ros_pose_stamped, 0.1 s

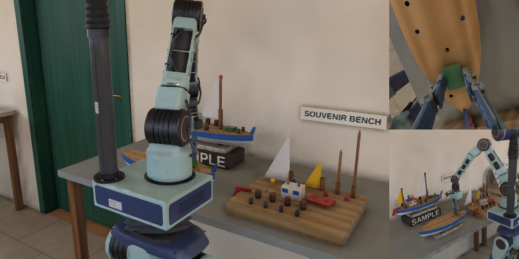R 402 193 84, 0 0 -100, 100 0 0, 35. Base. Camera -812 -680 609, 79 55 -26, 57 -82 -1
pose: {position: {x: 0.4021, y: 0.1928, z: 0.0838}, orientation: {x: 0.708, y: 0.706, z: -0.001, w: 0.001}}
gripper: {position: 0.0346}
base: {forward: 0.0000, left: 0.0000, turn_left: 0.000}

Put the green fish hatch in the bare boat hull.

pose: {position: {x: 0.4021, y: 0.1928, z: 0.0748}, orientation: {x: 0.708, y: 0.706, z: -0.001, w: 0.001}}
gripper: {position: 0.0253}
base: {forward: -0.0001, left: 0.0001, turn_left: 0.000}
